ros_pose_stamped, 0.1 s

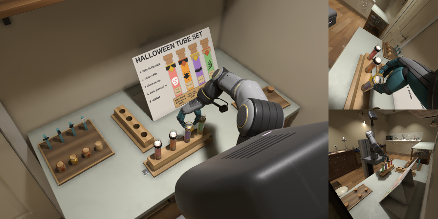R 411 -153 163, -7 5 -100, 48 88 1, 26, tips 12 19 105, 20 58 105, 5 58 105. Base. Camera -74 297 960, 55 -38 -74, -57 -82 0
pose: {position: {x: 0.4109, y: -0.1527, z: 0.1633}, orientation: {x: -0.247, y: -0.968, z: -0.016, w: 0.038}}
gripper: {position: 0.0264}
thumb: {thumb_x: 0.0121, thumb_y: 0.0190, thumb_z: 0.1045}
index: {index_x: 0.0203, index_y: 0.0583, index_z: 0.1053}
middle: {middle_x: 0.0053, middle_y: 0.0576, middle_z: 0.1049}
base: {forward: 0.0000, left: 0.0000, turn_left: 0.000}

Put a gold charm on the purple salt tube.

pose: {position: {x: 0.4123, y: -0.1532, z: 0.1580}, orientation: {x: -0.247, y: -0.969, z: -0.002, w: -0.008}}
gripper: {position: 0.0114}
thumb: {thumb_x: 0.0123, thumb_y: 0.0232, thumb_z: 0.1038}
index: {index_x: 0.0194, index_y: 0.0557, index_z: 0.1054}
middle: {middle_x: 0.0053, middle_y: 0.0559, middle_z: 0.1044}
base: {forward: 0.0000, left: 0.0001, turn_left: 0.000}
